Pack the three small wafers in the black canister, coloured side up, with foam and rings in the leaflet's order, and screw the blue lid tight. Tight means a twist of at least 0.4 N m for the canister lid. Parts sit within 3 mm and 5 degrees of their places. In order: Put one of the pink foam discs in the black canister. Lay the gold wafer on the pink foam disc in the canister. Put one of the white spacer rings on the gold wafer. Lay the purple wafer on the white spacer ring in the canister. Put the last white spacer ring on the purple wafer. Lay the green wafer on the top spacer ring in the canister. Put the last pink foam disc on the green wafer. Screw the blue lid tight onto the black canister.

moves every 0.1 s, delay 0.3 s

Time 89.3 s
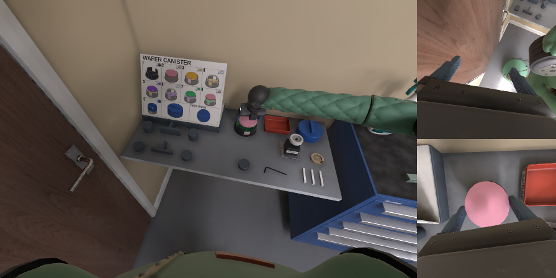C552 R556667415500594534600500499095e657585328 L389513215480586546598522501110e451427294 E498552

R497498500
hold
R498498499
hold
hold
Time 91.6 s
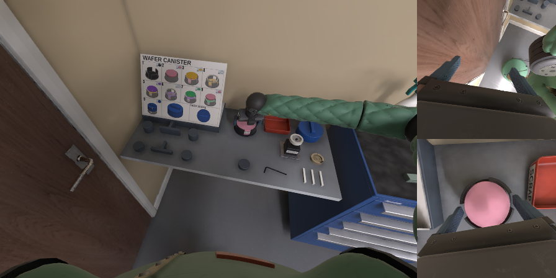C552 R555676415500594534600500499110e655589328 L389513215480586546598522501110e451427294 E498552

R505462499501500500500
R512456499503501500500
R528463498506503499500
R543476497508504499460
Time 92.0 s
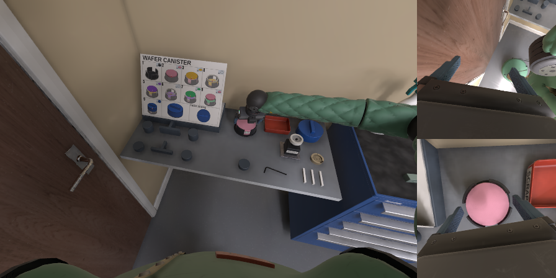C552 R555669415500594535600500499110e657585327 L389513215480586546598522501110e451427294 E498552

R552486497509504499460
R553491497509504499460
R555494496507505498460e526490468
R553496495504505498476e523487471
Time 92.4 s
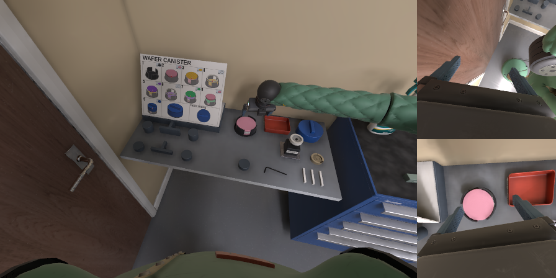C552 R571656415503590544600500495090e669579317 L389513215480586546598522501110e451427294 E498552

R554497495501505498500
R553499495498505498500
R555502493494505499500
R554504492490505501500
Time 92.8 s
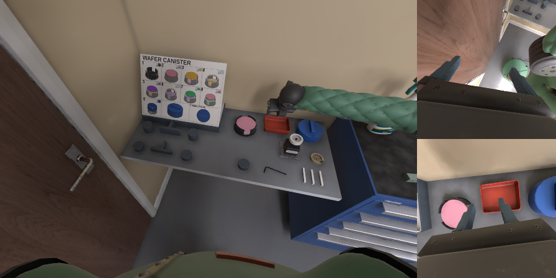C552 R591655413507586550599498489046e678573303 L389513215480586546598522501110e450428295 E498552

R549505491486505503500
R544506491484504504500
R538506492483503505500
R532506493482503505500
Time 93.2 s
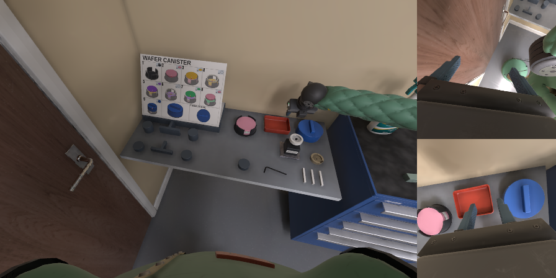C552 R613656411510591540598497482046e684570294 L389513215480586546598522501110e450428295 E498552

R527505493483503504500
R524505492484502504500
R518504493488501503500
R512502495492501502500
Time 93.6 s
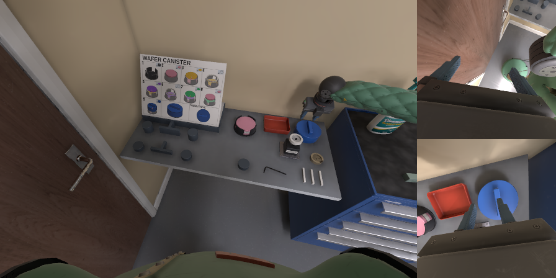C552 R629660407504599516598499478046e684568293 L389513216480586546598522501110e450428295 E498552

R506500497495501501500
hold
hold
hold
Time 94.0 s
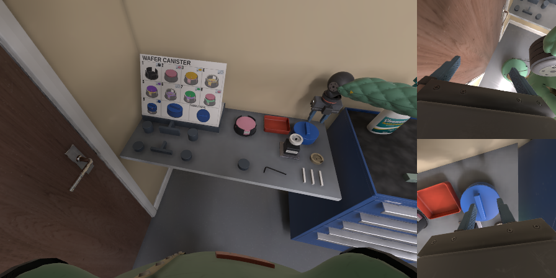C552 R636662405500600501597500476046e684569294 L389513215480586546598522501110e450428295 E498552

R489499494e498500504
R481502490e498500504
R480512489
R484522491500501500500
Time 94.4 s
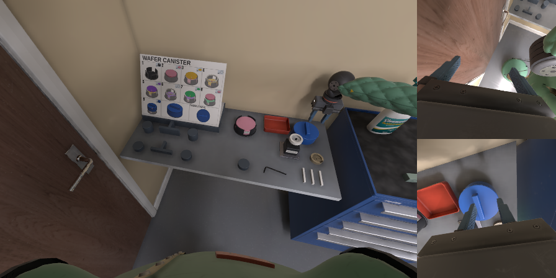C552 R636662405500600500597500476046e684568294 L389513215480586546598522501110e450428295 E498552

R490524494
R496519497
R499510499
R499502499
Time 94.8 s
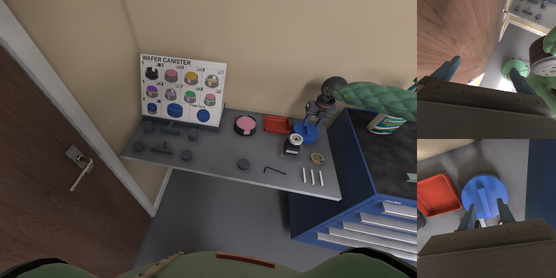C552 R629669401500600500597500475046e683571296 L389513215480586546598522501110e450428295 E498552

hold
R499497499501500500460
R499498499500500500460
R499498499500500500460
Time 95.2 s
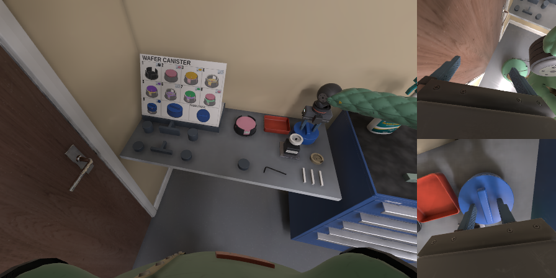C552 R628673401500600500597500475046e682572296 L389513215480586546598522501110e450428295 E498552

R499498499500500500479
hold
hold
hold
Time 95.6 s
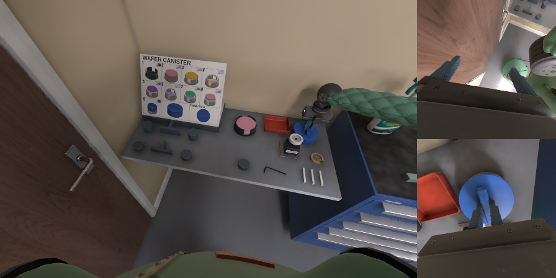C552 R628673401500600500597500475015e682572296 L389513215480586546598522501110e450428295 E498552

hold
R499486499
R499473499
R499457500
R497450499
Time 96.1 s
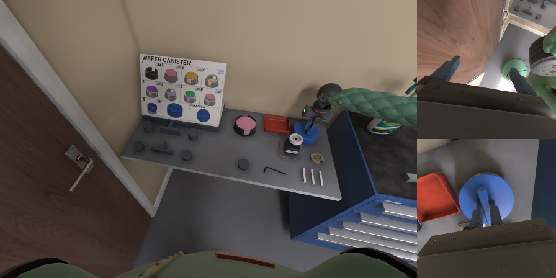C552 R628671401500600500597500475015e682572296 L389513215480586546598522501110e450428295 E498552

R486449504505498499500
R474457508509496497500e499490505
R462471512513494495500e495495512
R455484514515493495500e491502517
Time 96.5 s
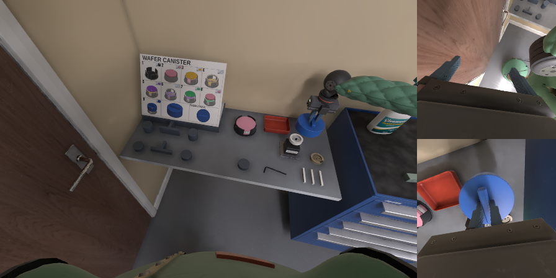C552 R626653402500600502597501476015e685566293 L389513215480586546598522501110e450428295 E498552

R449493515514492496500e487506523
R445494515512492497500
R444496514508491499500
R444496512503491500500
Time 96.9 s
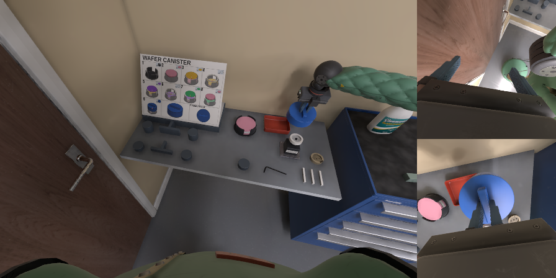C552 R609645408506597522599498485015e682566299 L389513216480586546598522501110e450428295 E498552

R444499511499491500500
R443502510496492500500
R444506509492492500500e464507544
R444509509489491500500
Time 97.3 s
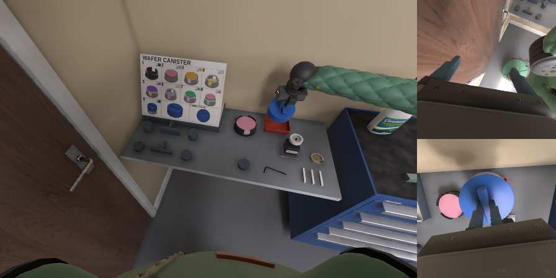C552 R586645414503596528600497498015e673569312 L389513215480586546598522501110e450428295 E498552

R450510508486492500500
R455511505485493500500
R467508503488495500500
R476505501492496500500
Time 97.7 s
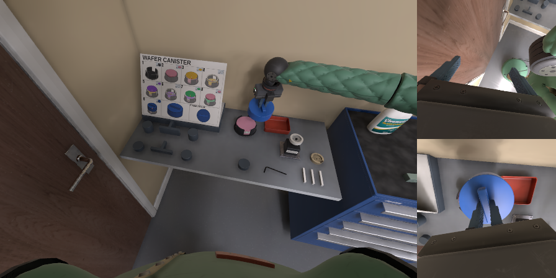C552 R564649418501599513599498510015e658572330 L389513215480586546598522501110e451428294 E498552

R489501500496498500500
R496499498
hold
hold
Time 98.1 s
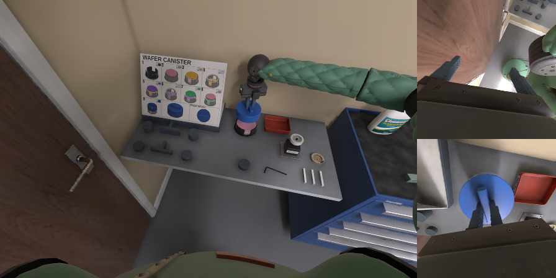C552 R554652419500600500599500516015e649574338 L389513215480586546598522501110e451427293 E498552

R500504493
R500510488
R501513486
R500511489
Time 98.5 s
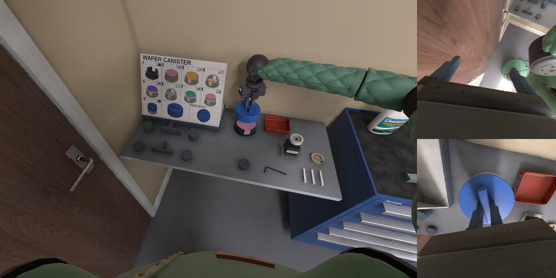C552 R554653419500600500599500516015e649575338 L389513215480586546598522501110e451427294 E498552

R500511493
R499510496
R499511499
R499511499
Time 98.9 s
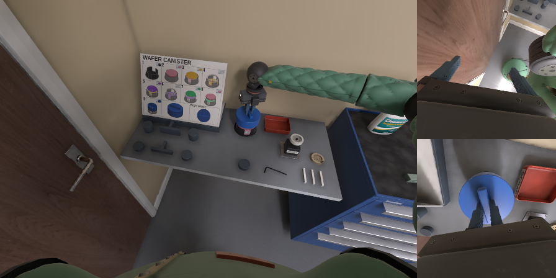C552 R555658415500600500599500516015e650577336 L389513215480586546598522501110e451427294 E498552

R499514499
R499516499
R499517499
R499514499
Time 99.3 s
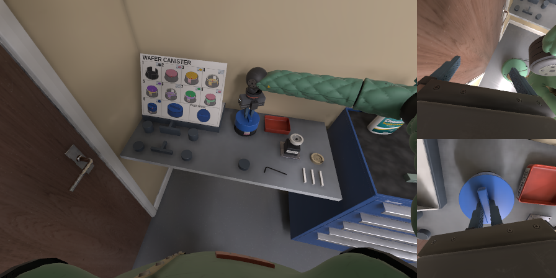C552 R555664415500600500599500516015e650580336 L389513215480586546598522501110e451427294 E498552

R499508499
hold
hold
hold
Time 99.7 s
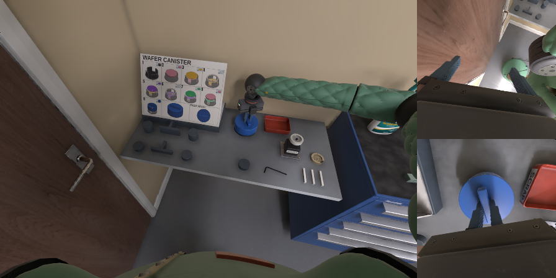C552 R555670415500600500599500516015e648583336 L389513215480586546598522501110e451427294 E498552

R499502499500513500500
R499503499500526500500
R499503499500539500500
R499503499500547500500
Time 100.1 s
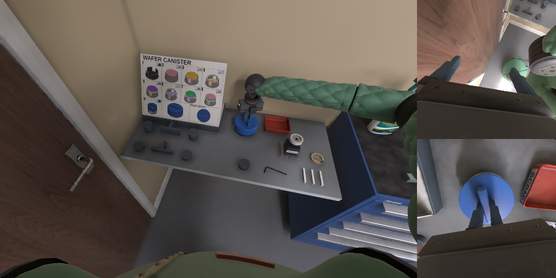C552 R555670415500600500600500510015e648583336 L389513215480586546598522501110e451428295 E498552

R499504499500551500500
R499504499500552500500e496510499
R499504498500553500500
R499504498500552500500
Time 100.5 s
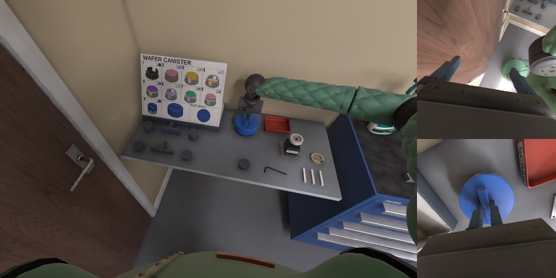C552 R555670415500600500587500451015e648586335 L389513215480586546598522501110e451428295 E498552

R499504499500552500500
R499504499500552500500
R499504499500553500500
R499504499500553500500
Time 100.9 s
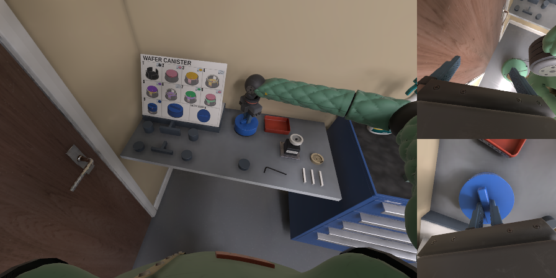C552 R555670415500600500532500405015e648590334 L389514215480586546598522501110e451428295 E498552

R499504499500553500500
R499504499500551500500
R499504499500552500500
R499504499500552500500e495513498
